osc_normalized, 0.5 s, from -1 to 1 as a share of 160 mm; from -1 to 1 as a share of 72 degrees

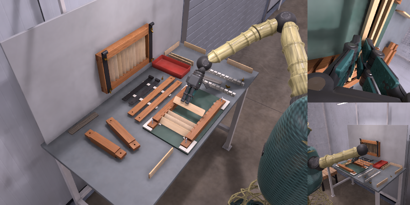R 644 -235 87, 15 69 -71, 15 69 71, 5. Base. Camera 332 848 1127, 31 -65 -69, -90 -43 0

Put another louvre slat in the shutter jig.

[0.009, 0.037, -0.081, 0.000, 0.000, 0.000, 1.00, 0.000, 0.000, 0.000]
